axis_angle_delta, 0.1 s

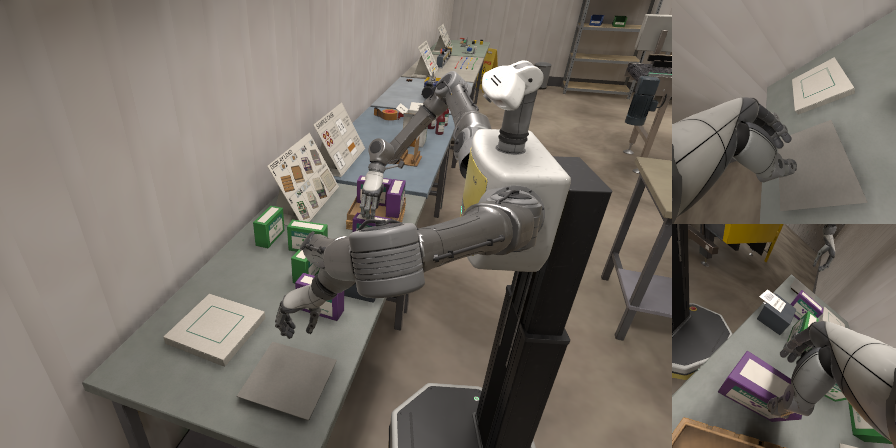R 371 -455 148, 0 0 -100, 28 96 0, 69, tips 12 9 134, 25 94 136, 7 94 136, -11 94 132. L 544 237 192, 0 0 -100, -100 0 0, 27, tips 15 -29 135, 25 -72 135, 6 -72 135, -11 -73 131. Base. Camera 380 1048 986, 8 -85 -51, -100 -9 0

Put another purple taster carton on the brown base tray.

right position: 0.0 0.0 -2.5; gripper: 6.9; thumb: 0.0 0.0 0.0; ring: 0.0 0.0 0.0
left position: 0.0 0.0 0.0; gripper: 2.7; thumb: 0.0 0.0 0.0; index: 0.0 0.1 0.0; middle: 0.0 0.0 0.0; ring: 0.0 0.1 0.0
base: 0.0 0.0 0.0
